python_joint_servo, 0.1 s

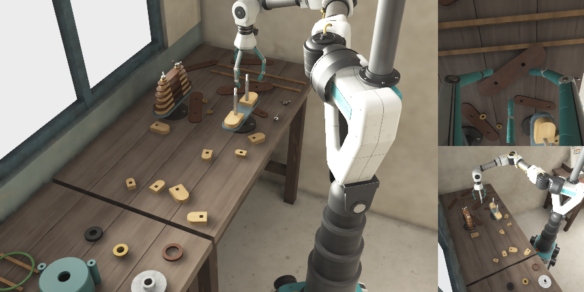R joints 84 121 -103 76 -81 72 24, 117 -774 60, 0 1 -100, -33 94 2, 95, tips 0 -54 200, 46 27 200, -47 27 200. Torso joints 354. Base. Camera 481 841 1051, -12 -77 -63, -98 17 -3
arm.servo_j([1.461, 2.110, -1.799, 1.330, -1.405, 1.256, 0.421])
arm.gripper.move(0.095)
arm.move_thumb(0.000, -0.054, 0.200)
arm.move_index(0.046, 0.027, 0.200)
arm.move_middle(-0.047, 0.027, 0.200)
torso.move(0.354)
base.move(0.000, 0.000, 0.000)

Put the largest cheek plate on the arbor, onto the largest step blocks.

arm.servo_j([1.455, 2.122, -1.798, 1.337, -1.406, 1.242, 0.642])
arm.move_thumb(0.000, -0.055, 0.200)
arm.move_index(0.047, 0.027, 0.200)
